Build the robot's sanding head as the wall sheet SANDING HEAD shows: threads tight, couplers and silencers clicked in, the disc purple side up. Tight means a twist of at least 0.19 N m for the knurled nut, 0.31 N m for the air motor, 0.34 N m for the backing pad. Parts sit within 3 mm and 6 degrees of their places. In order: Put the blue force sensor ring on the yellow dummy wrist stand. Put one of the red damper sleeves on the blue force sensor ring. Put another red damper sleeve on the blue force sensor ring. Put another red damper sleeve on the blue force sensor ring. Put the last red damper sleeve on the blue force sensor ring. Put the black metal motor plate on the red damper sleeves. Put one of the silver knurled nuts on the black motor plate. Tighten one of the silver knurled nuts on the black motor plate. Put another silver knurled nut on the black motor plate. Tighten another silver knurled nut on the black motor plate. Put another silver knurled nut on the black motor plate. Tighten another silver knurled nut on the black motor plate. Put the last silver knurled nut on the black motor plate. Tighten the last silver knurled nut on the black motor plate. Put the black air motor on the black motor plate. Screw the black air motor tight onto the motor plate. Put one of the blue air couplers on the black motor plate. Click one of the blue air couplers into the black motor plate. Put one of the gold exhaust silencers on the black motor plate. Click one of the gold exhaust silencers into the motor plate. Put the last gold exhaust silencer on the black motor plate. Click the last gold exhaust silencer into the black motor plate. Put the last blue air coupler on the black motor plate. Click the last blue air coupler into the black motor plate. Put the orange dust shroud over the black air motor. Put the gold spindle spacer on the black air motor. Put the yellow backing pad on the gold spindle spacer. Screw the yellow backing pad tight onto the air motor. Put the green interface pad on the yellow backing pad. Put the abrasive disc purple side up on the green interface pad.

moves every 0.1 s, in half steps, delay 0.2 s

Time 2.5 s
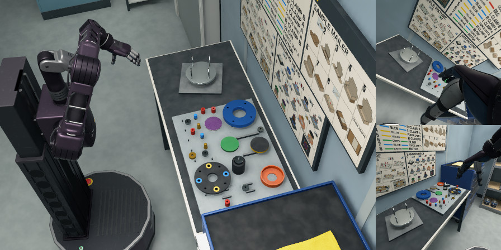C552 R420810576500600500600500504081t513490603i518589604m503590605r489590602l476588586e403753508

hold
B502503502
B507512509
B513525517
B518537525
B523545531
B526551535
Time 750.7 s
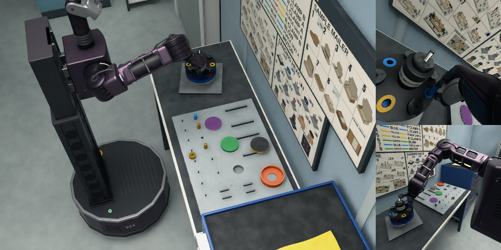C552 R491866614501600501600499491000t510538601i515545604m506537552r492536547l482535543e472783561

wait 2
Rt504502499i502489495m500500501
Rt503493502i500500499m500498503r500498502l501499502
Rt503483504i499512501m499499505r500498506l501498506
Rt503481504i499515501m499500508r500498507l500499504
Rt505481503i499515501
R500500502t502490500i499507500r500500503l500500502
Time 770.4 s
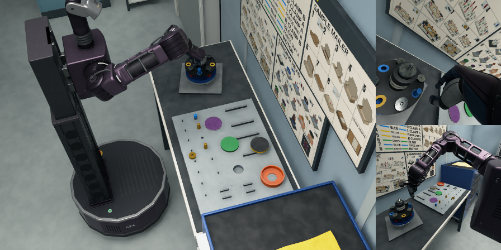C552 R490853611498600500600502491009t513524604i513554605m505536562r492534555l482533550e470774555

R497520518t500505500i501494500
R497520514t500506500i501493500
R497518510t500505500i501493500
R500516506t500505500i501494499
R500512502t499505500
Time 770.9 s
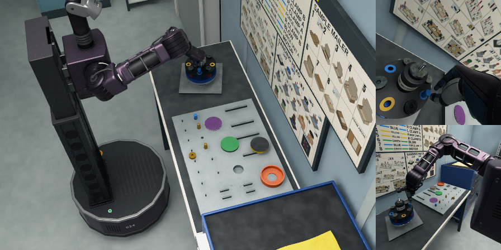C552 R490859615499600500600500491000t513530605i514547606m505536562r492534556l482533550e471778561

R498508502t500505499i500497499
R498504502t501508497i501493497m500500499r500500499
Rt501512495i502489495m500500498r500500497l501500498
R498500500t501512496m500500497
Rt501511497i500494498r500500497l500500498
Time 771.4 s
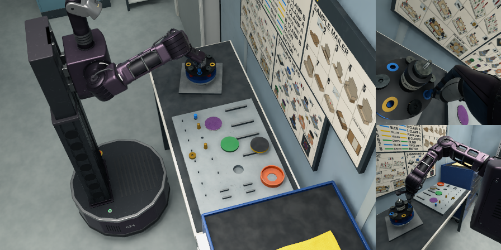C552 R490861616500600500600500491000t513533605i515541605m505536562r492534555l482533550e471780561

Rm500500498l500500498
Rt503520491i502482491m500500498r500500498
Rt503517493i503485493m500500497r500500498l500501498
Rr500501498
Rt504519492i503482491m500500498
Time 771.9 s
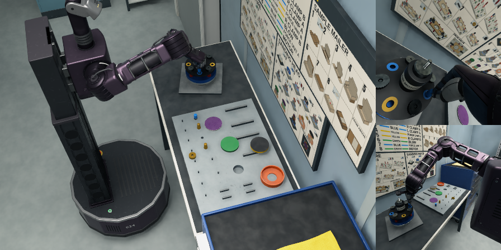C552 R490861615500600500600500491000t511535604i515541605m505536557r492534551l482533546e471780561

Rt505522490i504479489m500501498r500501498l500501498
R500500502
R502500500m500501498r500501498
R502500500t505513495i502489495
R502500500t505511496i501491496m501500500r500501500
R500502502t506511496i502490496m500499501r500500501l500500501
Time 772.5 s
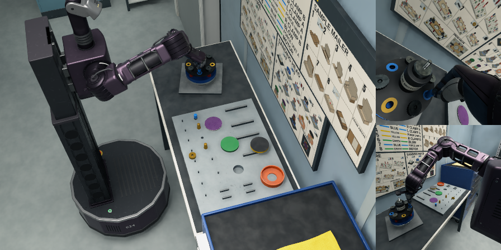C552 R491861615500600500600500491000t508536604i515539604m505538554r492535548l482535544e471780561

R498504502t507521490i505479489m500500501r499500500l501500500
R498504502t506519491i504481490m500500499
R498504500t505507498i501494498m500501500
R498504500t506500501i500502501m500499503r500499502l500499502
R498504500t506500501i500502501m500499503
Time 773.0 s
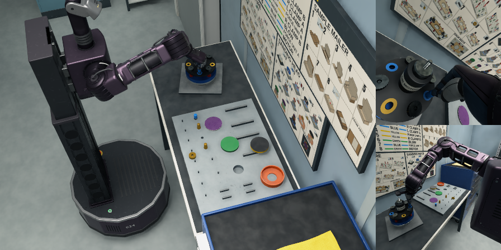C552 R491862616500600500600500491000t507542601i516533602m506537554r491535548l482535544e472781561

Rt506498501i499503501m500499503r500499502l500499502
Rt506497502i499504501m500500503r500500502l500499502
Rt508515493i503486492r500500502
Rt508515493m500500499r500501499l500501499
Rm500500497l501501498
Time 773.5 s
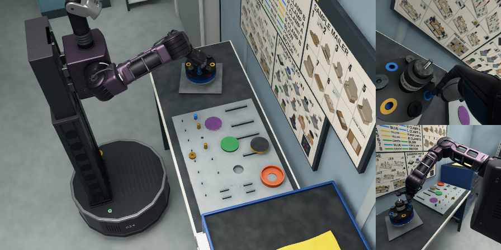C552 R491862616500600500600500491000t507542601i516534602m505537558r491534552l482533547e472781561

Rt505496502i499507503
R498498502t505497502i499506503m500500501r500500501l500500501
Rt505498502i499504502r500499502
R498494502m500500501r500499500
R498490500t505497502
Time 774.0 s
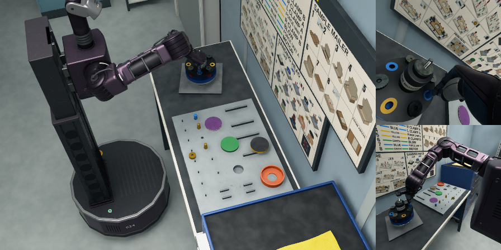C552 R491862616500600500600500491000t507543601i516534602m505537557r491535551l482534546e472781561

R498488500t506493502i499507502m500500501r500500501l500500501
R498488502t506489503i498512503m500499503
R498490502t505483504i497520504m500499504l500500501
R498492500t506488504i498515503m500500504r500500502l500500501
R498494500t505488502i497517502l500500501
